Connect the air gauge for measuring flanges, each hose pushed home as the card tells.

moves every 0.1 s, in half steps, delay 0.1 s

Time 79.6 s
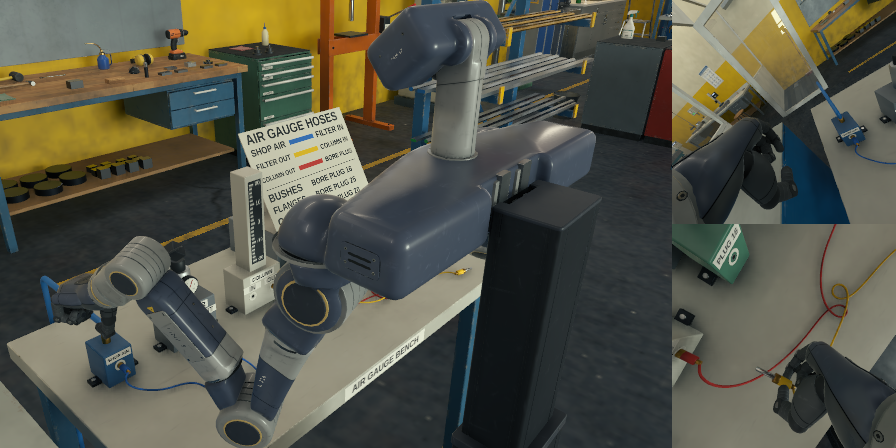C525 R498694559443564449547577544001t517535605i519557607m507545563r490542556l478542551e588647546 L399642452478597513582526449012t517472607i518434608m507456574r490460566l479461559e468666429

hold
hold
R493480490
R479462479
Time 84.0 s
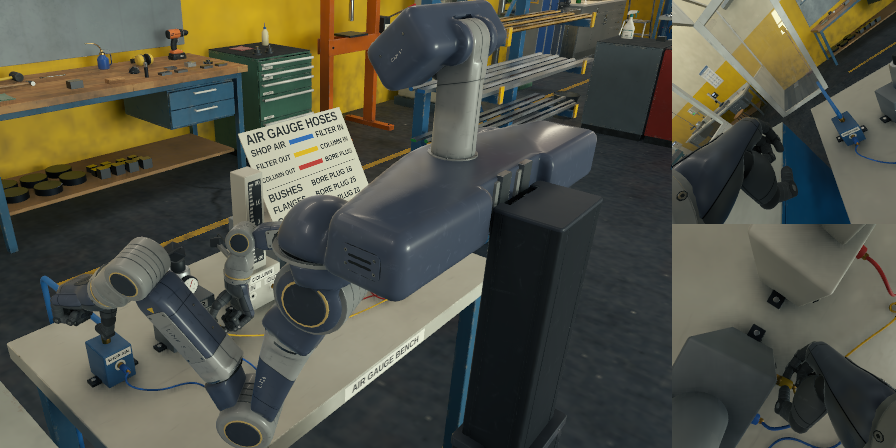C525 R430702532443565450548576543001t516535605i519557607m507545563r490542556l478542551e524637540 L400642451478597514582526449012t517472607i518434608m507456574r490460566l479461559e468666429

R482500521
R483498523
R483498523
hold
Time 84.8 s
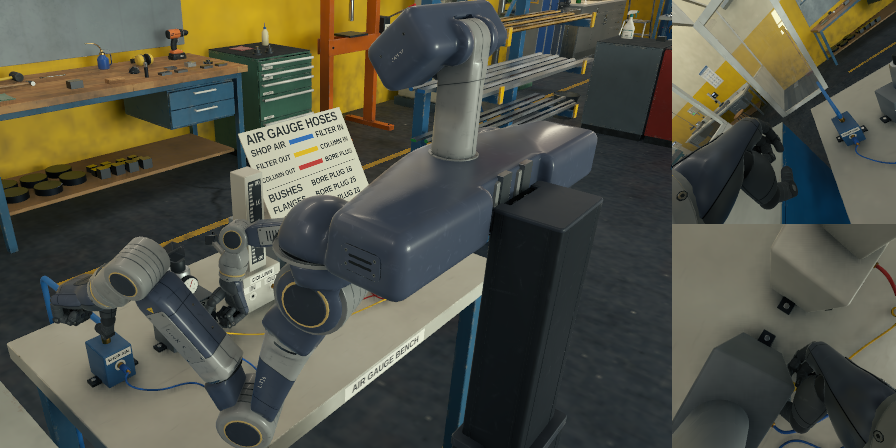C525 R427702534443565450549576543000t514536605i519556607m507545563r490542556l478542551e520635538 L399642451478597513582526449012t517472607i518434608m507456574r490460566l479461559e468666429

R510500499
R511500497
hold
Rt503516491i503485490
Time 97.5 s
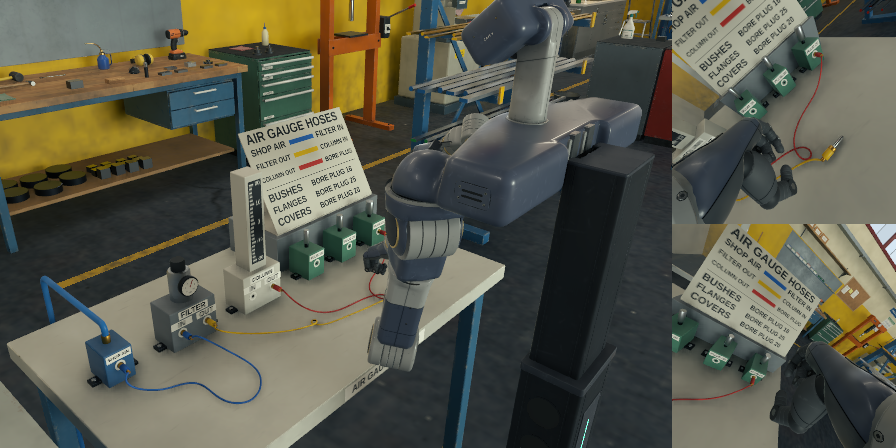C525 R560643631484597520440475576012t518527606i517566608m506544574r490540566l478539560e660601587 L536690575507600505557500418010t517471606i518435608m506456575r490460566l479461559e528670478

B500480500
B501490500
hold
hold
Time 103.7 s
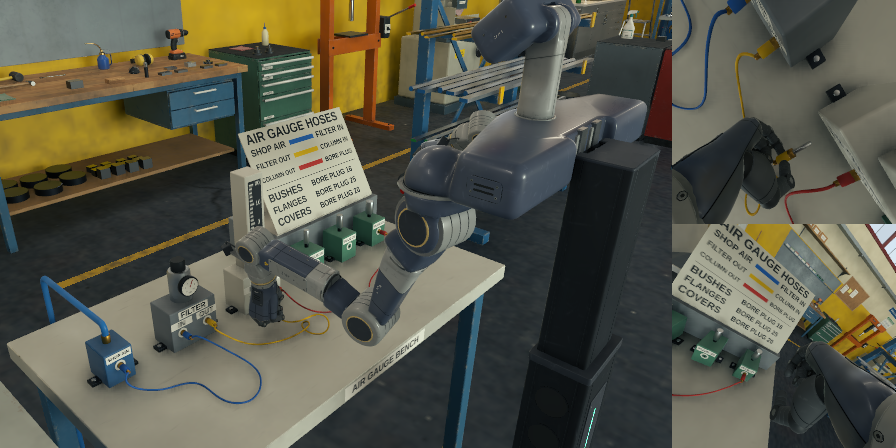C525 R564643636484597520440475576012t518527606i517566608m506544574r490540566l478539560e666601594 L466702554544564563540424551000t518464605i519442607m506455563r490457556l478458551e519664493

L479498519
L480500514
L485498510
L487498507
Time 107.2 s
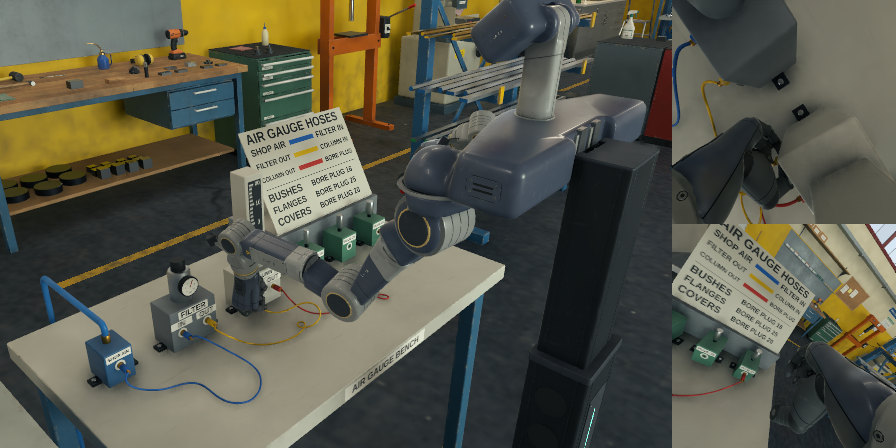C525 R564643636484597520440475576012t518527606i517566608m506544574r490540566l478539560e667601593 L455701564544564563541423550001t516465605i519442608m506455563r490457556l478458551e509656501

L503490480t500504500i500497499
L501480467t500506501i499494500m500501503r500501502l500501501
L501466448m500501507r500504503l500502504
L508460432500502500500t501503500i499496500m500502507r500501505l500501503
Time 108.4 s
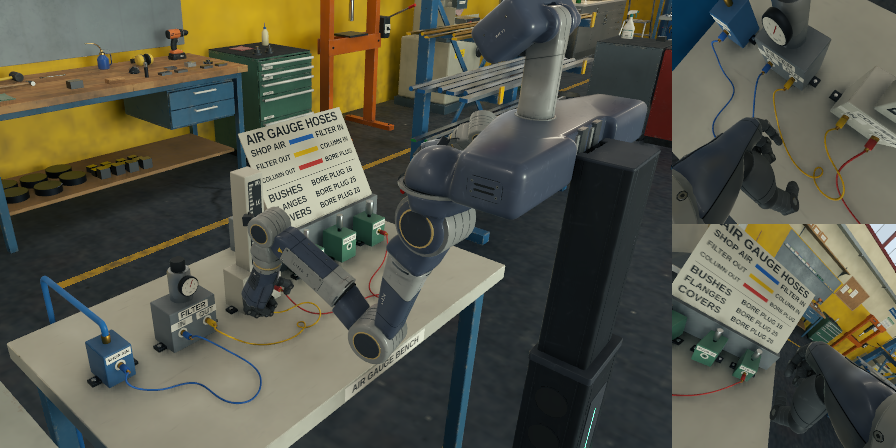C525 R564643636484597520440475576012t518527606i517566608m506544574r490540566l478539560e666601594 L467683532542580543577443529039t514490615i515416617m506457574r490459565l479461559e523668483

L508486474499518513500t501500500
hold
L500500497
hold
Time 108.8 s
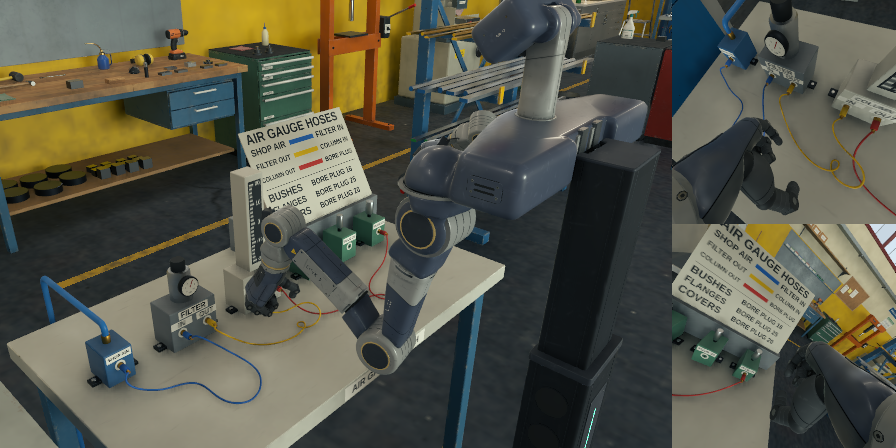C525 R564643636484597520440475576012t518527606i517566608m506544574r490540566l478539560e666601594 L469679526539585536586453518039t515490615i515416617m506457574r490460566l479461560e526670479

hold
hold
hold
hold
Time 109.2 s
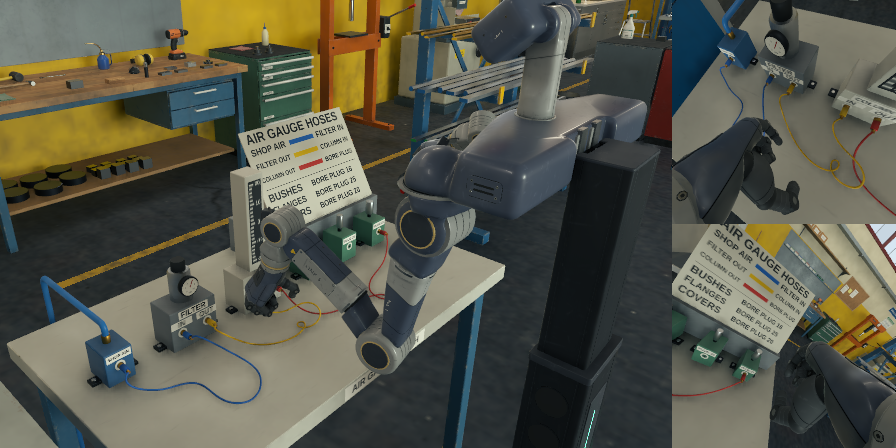C525 R564643636484597520440475576012t518527606i517566608m506544574r490540566l478539560e666601594 L469679526539585536586453518039t515490615i515416617m506457574r490460566l479461560e525670479

hold
hold
hold
hold
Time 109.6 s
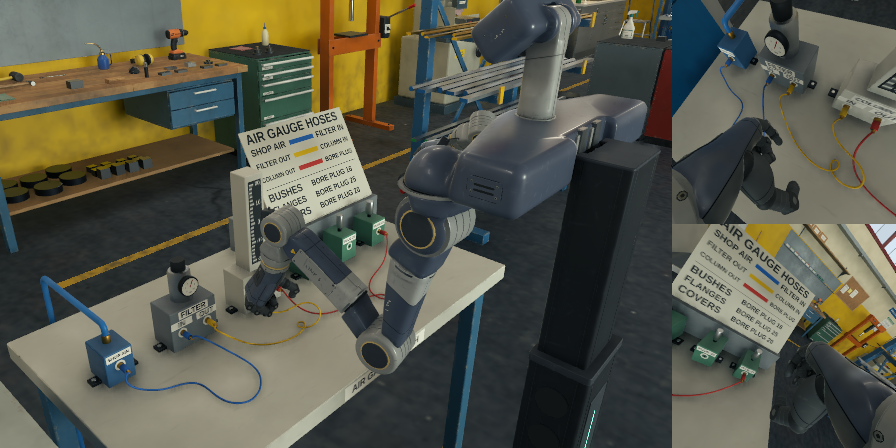C525 R564643636484597520440475576012t518527606i517566608m506544574r490540566l478539560e666601594 L469679526539585536586453518039t515490615i515416617m506457574r490460566l479461560e525670479

done
